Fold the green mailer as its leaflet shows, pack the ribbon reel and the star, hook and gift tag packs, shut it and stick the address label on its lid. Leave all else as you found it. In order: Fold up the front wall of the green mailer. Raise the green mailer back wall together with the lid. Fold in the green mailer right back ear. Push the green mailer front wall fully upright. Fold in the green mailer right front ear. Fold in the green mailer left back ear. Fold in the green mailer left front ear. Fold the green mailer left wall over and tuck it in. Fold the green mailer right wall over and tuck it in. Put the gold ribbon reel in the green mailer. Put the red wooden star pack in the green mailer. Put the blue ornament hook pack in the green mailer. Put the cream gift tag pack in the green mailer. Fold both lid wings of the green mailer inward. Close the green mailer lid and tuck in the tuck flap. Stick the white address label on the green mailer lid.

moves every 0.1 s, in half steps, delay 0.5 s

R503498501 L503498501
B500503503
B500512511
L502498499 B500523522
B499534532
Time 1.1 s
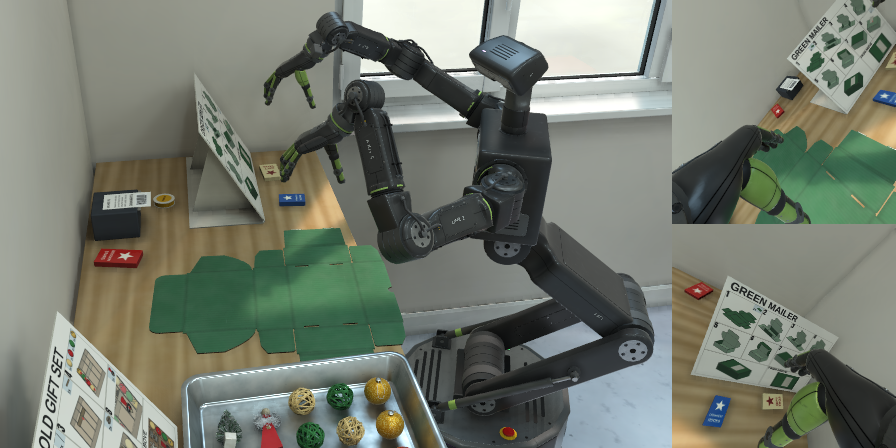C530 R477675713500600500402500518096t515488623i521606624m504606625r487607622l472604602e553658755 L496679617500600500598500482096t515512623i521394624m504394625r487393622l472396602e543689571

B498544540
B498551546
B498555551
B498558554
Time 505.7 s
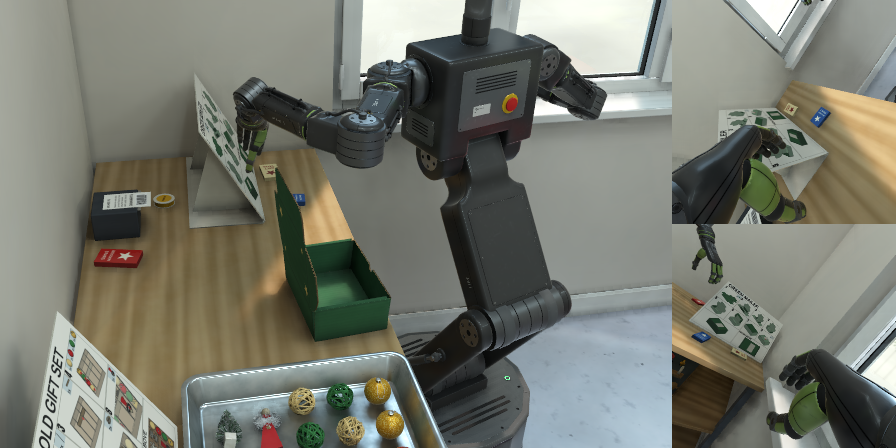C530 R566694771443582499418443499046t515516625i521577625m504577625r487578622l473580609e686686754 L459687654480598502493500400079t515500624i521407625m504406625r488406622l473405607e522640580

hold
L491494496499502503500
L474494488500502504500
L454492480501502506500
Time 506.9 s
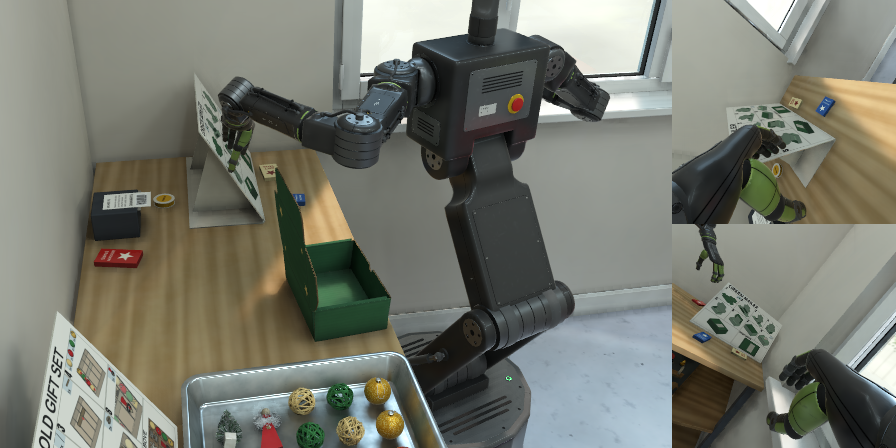C530 R568694771443582499418443499046t515516625i521577625m504577625r487578622l473580609e685686755 L450685649475597503490501401079t515500624i521407625m504406625r488406622l473405607e516642582

L432498498502510513500
L432500503503510514500
L433502509504512516500
L443506524503512514500
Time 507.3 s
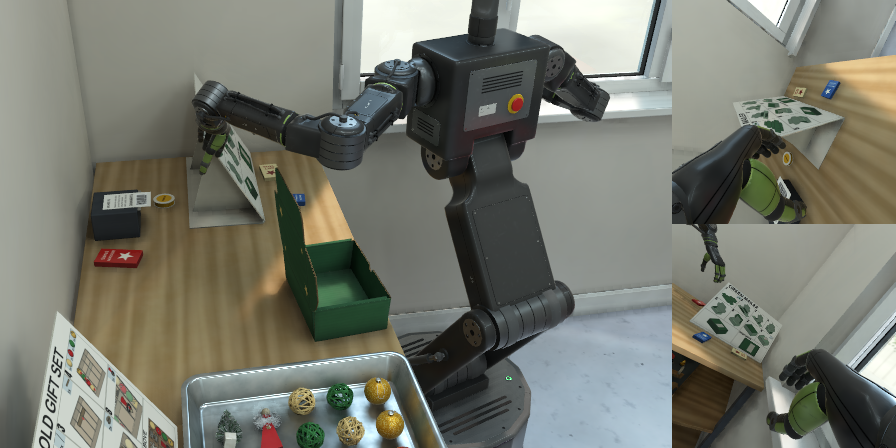C530 R568694771443582499418443499046t515516625i521577625m504577625r487578622l473580609e685686755 L433684643467594506484501401079t515500624i521407625m504406625r488406622l473405607e508644585

L453514539502512513500
L458518550502512513500
L463520556503510510500
L469522558503510510500
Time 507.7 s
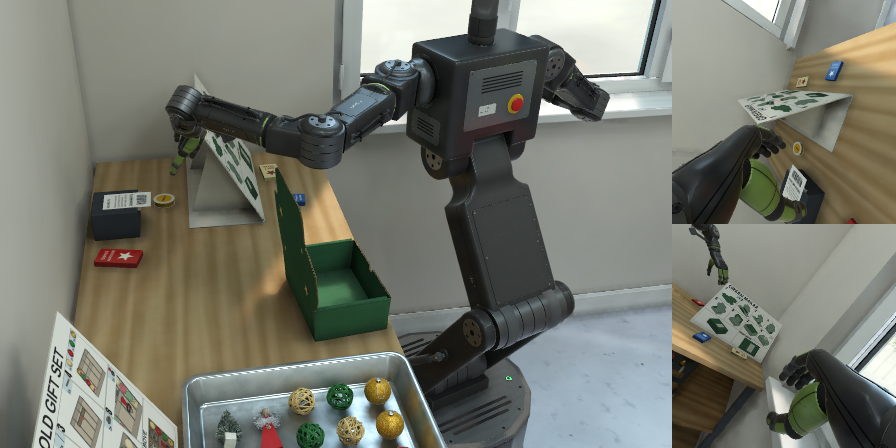C530 R568694771443582499418443499046t515516625i521577625m504577625r487578622l473580609e685686755 L418685642459591510477501403079t515500624i521407625m504406625r488406622l473405607e498646590

L472524556503510510500
L478524558504508507500
L482524563503508505500
L487528563501506506500
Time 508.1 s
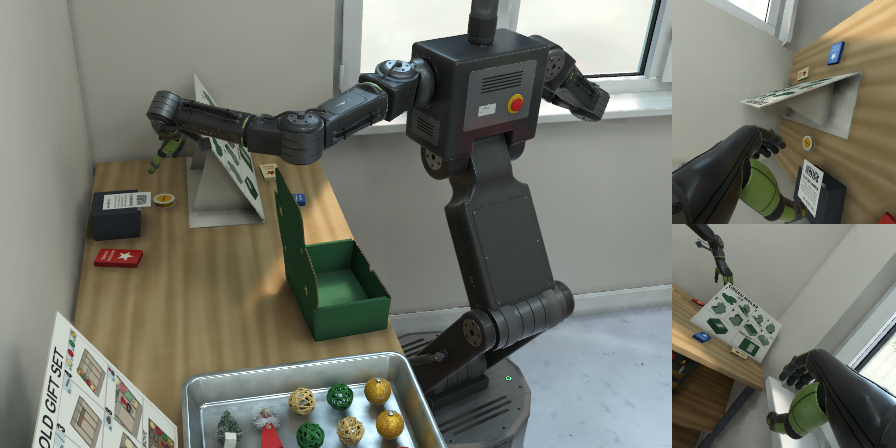C530 R568694771443582499418443499046t515516625i521577625m504577625r487578622l473580609e685686755 L406688650452586517467500405079t515500624i521407625m504406625r488406622l473405607e489647597

L490530561502504504500
L495526547501504502500
L498518532
L501508515
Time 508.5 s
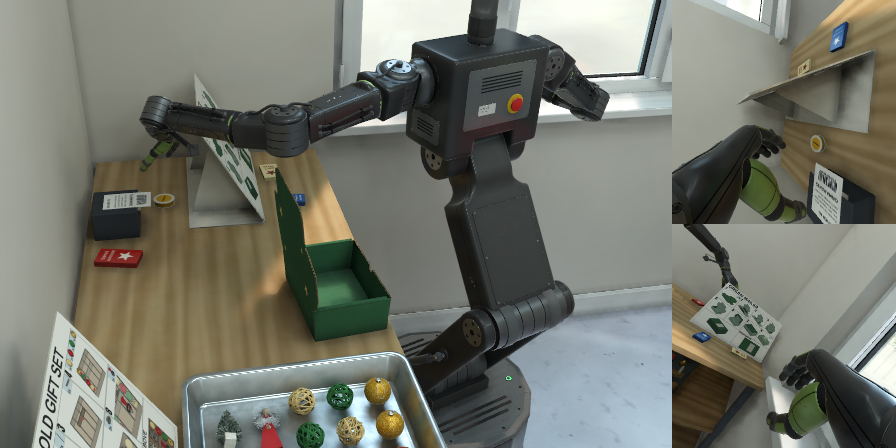C530 R568694771443582499418443499046t515516625i521577625m504577625r487578622l473580609e685686755 L399693663448583522461500408079t515500624i521407625m504406625r488406622l473405607e481647605

L503500505501500502500
hold
hold
hold
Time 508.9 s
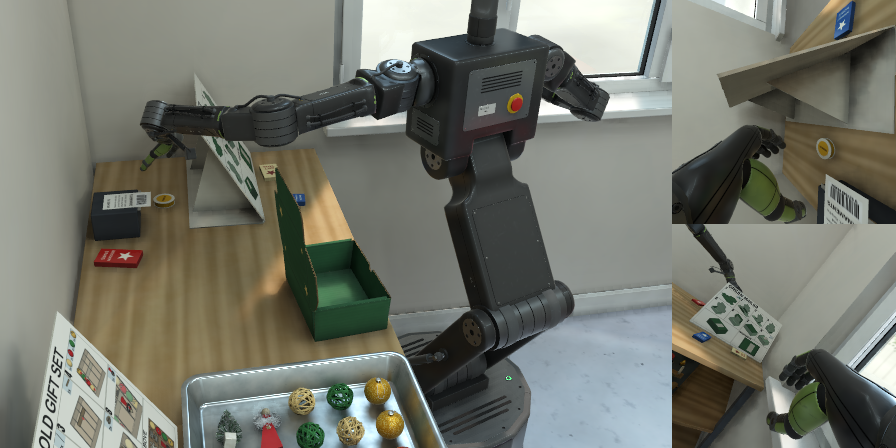C530 R568694771443582499418443499046t515516625i521577625m504577625r487578622l473580609e685686755 L397699674447581525457500410079t515500624i521407625m504406625r488406622l473405607e475645612

hold
L503496501
L504496503
L504496503
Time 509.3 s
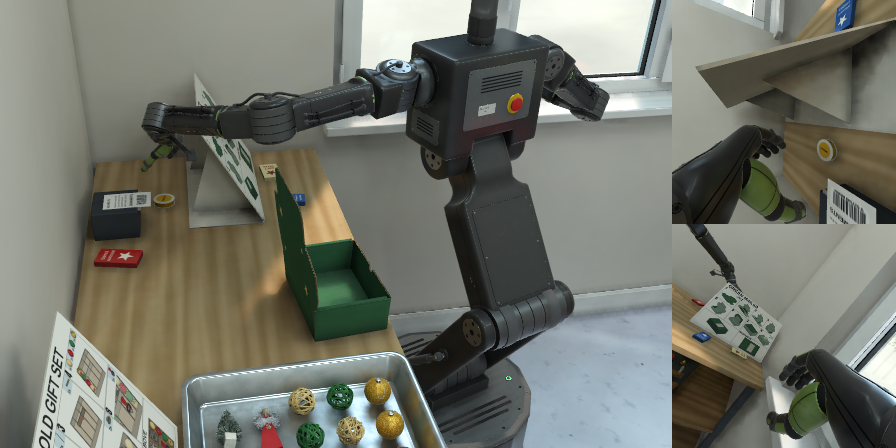C530 R568694771443582499418443499046t515516625i521577625m504577625r487578622l473580609e685686755 L396701677447581525457500410079t515500624i521407625m504406625r488406622l473405607e474645613

hold
L503496501
hold
L502500504t500496500i500502500m500501500r500502500l500501501
L499504512t501490501i500505501m500503500
L496510522502502499500t500496500i500502500m500501500r500502500
L494516532t500501500m500501500
L494520537
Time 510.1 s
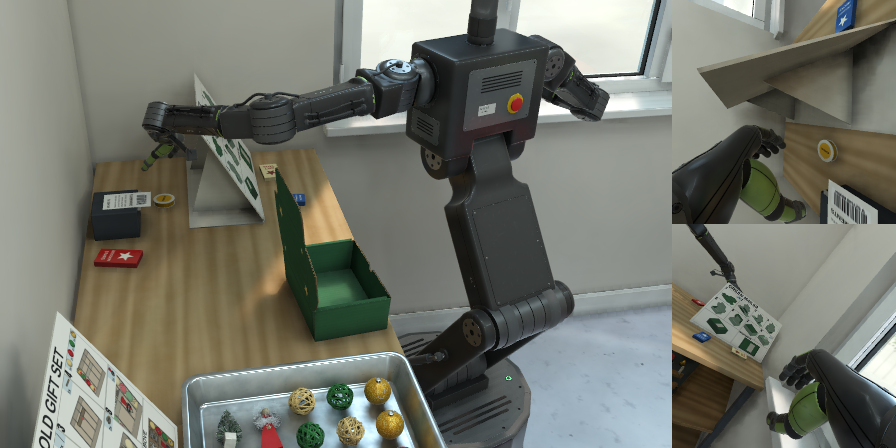C530 R568694771443582499418443499046t515516625i521577625m504577625r487578622l473580609e685686755 L397701678447581525457500410079t515500624i521407625m504406625r488406622l473405607e474645613

L494524537501502502500t500503500
L494528532504502503500
L498532528
L501530524503500501500
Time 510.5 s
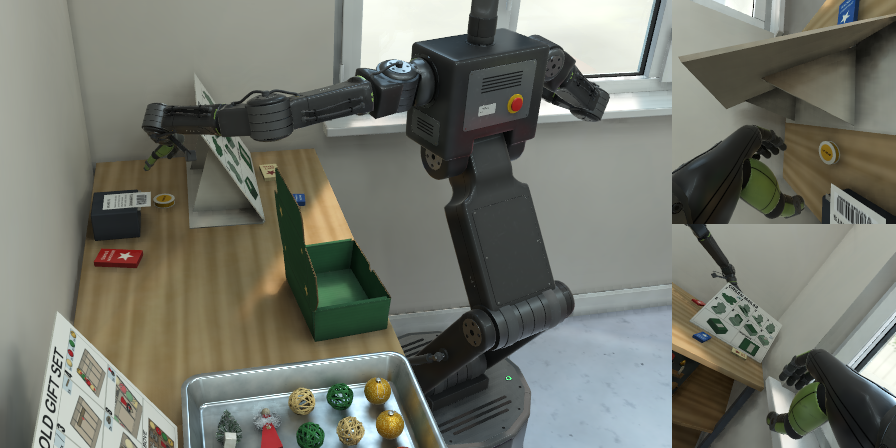C530 R568694771443582499418443499046t515516625i521577625m504577625r487578622l473580609e685686755 L396703681447581526456501410070t515494625i521410626m504408625r488407622l473408608e473645615

L500526518
L502524513
L504526512503502501500
L504532512
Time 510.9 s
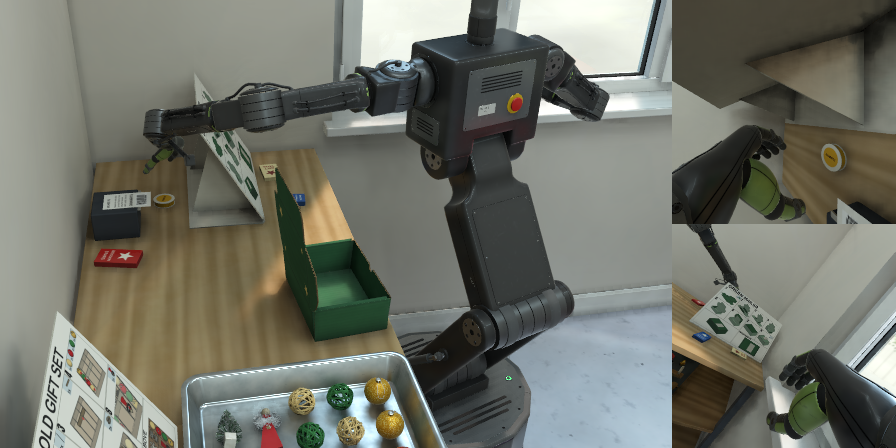C530 R568694771443582499418443499046t515516625i521577625m504577625r487578622l473580609e685686755 L394709689447580528455502411074t515498624i521409625m504408625r488408622l473408608e469643622

L504538509503500501500
L504530504
L504520503
L503508501
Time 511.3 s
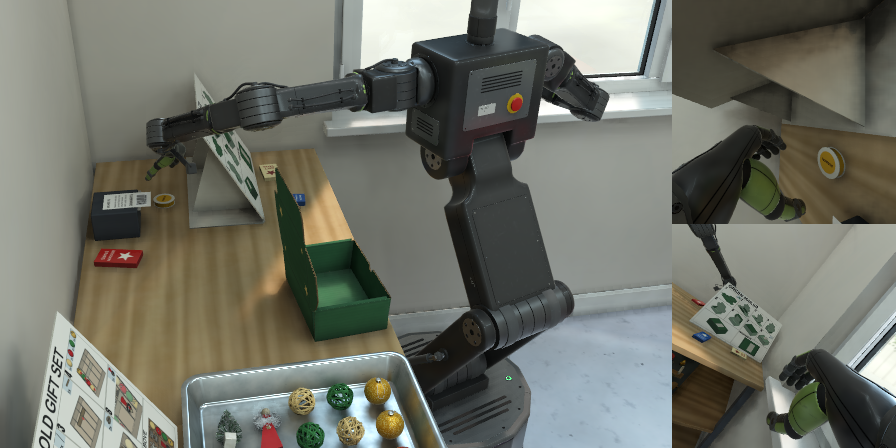C530 R568694772443582499418443499046t515516625i521577625m504577625r487578622l473580609e685686755 L394716693447580529455503411074t515498624i521409625m504408625r488408622l473408608e466645627

hold
hold
hold
hold
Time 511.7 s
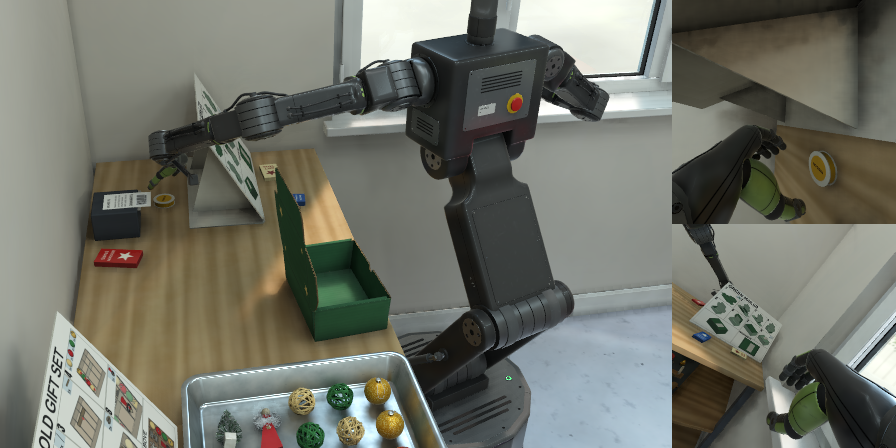C530 R568694772443582499418443499046t515516625i521577625m504577625r487578622l473580609e685686755 L394722695447579531455504411074t515498624i521409625m504408625r488408622l473408608e466651629

L503498501
L503504501
L503512501
L503520501
L503526501503498501500
L502530499
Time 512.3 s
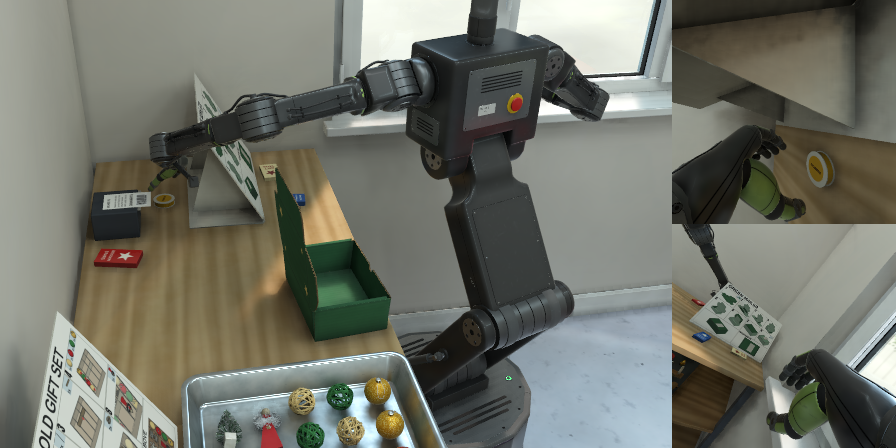C530 R568694771443582499418443499046t515516625i521577625m504577625r487578622l473580609e685686755 L394724695447579531455504411074t515498624i521409625m504408625r488408622l473408608e466652630

L502532499
L502528499
L502528499e505534513
L502522499
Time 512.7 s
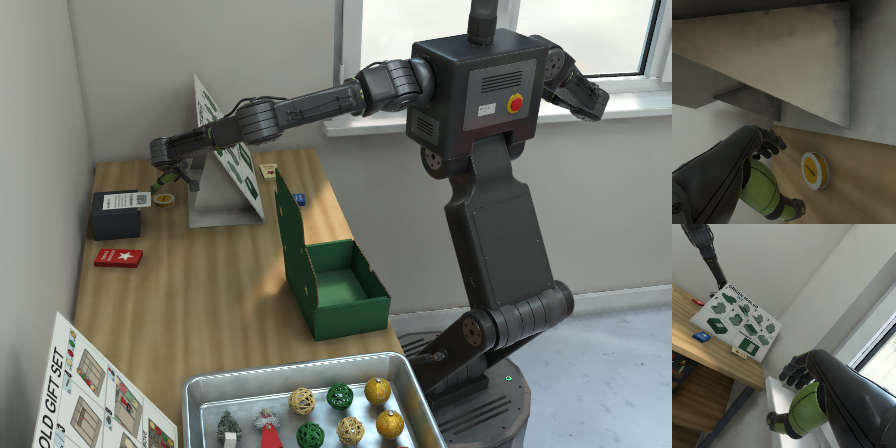C530 R568694771443582499418443499046t515516625i521577625m504577625r487578622l473580609e685686755 L394728695447579531455504411074t515498624i521409625m504408625r488408622l473408608e466654631

L504516498500500500500
hold
L502500499
L502498499
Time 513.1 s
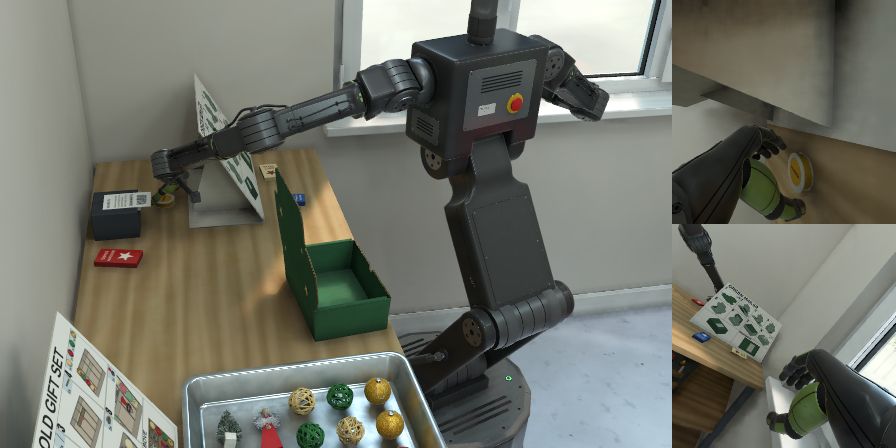C530 R568694771443582499418443499046t515516625i521577625m504577625r487578622l473580609e685686755 L394735695446578531455505411074t515498624i521409625m504408625r488408622l473408608e467660633

hold
Lt500494500i500506500m500506500r500506500l499506501
Lt501488500i500512500m500512500r500512500l499512501
Li500512500m500512500r500512500l500512500
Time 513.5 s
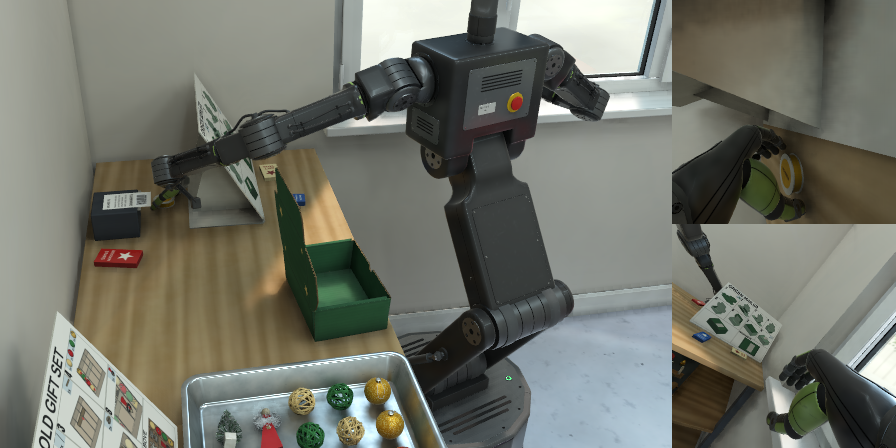C530 R568694771443582499418443499046t515516625i521577625m504577625r487578622l473580609e685686754 L394738695446578531455505411074t515498624i521409625m504408625r488408622l473408608e467664635

Lt501489500i500512500m500512500r500512500
Lt500491500i500505500m500505500r500505500l500501499
Lt500502500i500499500m500505500r500505500l500502500
Lt501494500i500503500m500501500r500503500l500503500
Lt501487498i500508499m500503499
Lt502478497i500511499m500504499
